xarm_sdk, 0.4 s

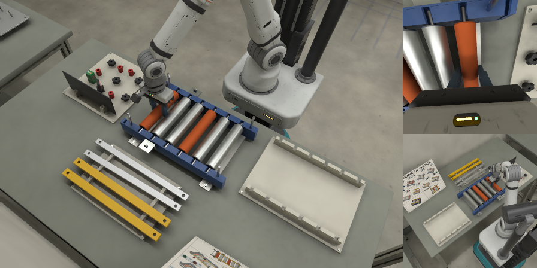R 446 -208 874, 0 1 -100, 2 -100 -1, 37. Base. Camera 911 269 1722, -46 -29 -84, -56 83 2
arm.set_servo_cartesian([445.9, -208.4, 874.4, -179.5, 0.1, 1.1])
arm.set_gripper_position(288)
base.move(0.0, 0.0, 0.0)

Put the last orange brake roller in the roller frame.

arm.set_servo_cartesian([446.2, -208.4, 874.2, -179.5, 0.1, 1.1])
arm.set_gripper_position(366)
